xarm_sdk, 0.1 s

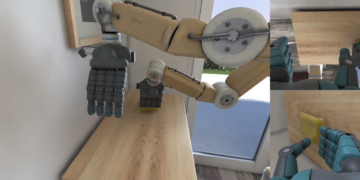R 600 -348 1030, 17 -56 -81, -18 79 -58, 26, tips 0 -27 180, 43 25 184, 14 25 184, -14 25 184, -43 25 184. L 680 -7 1196, 0 0 -100, 0 -100 0, 156, tips 0 97 180, 43 -93 183, 14 -93 183, -14 -93 183, -43 -93 183. Camera 506 472 1423, 19 -91 -38, -98 -20 0
right.set_servo_cartesian([599.7, -347.7, 1029.9, -144.4, 2.1, -165.9])
right.set_gripper_position(140)
right.move_thumb(0.0, -26.9, 180.5)
right.move_index(42.7, 24.6, 183.6)
right.move_middle(14.2, 24.6, 183.6)
right.move_ring(-14.2, 24.6, 183.6)
right.move_little(-42.7, 24.6, 183.6)
left.set_servo_cartesian([679.7, -6.8, 1196.0, -179.8, 0.2, 0.1])
left.set_gripper_position(850)
left.move_thumb(0.0, 96.6, 180.2)
left.move_index(42.7, -93.4, 183.4)
left.move_middle(14.2, -93.4, 183.4)
left.move_ring(-14.2, -93.4, 183.4)
left.move_little(-42.7, -93.4, 183.4)

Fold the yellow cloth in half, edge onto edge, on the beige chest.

right.set_servo_cartesian([629.5, -348.0, 1061.7, -148.8, 11.7, -174.5])
right.set_gripper_position(193)
right.move_thumb(0.0, -32.6, 180.1)
right.move_index(42.7, 28.6, 183.7)
right.move_middle(14.2, 29.6, 183.7)
right.move_ring(-14.2, 29.6, 183.7)
right.move_little(-42.7, 28.6, 183.7)
left.set_servo_cartesian([679.5, -6.5, 1196.1, -179.8, 0.2, 0.1])
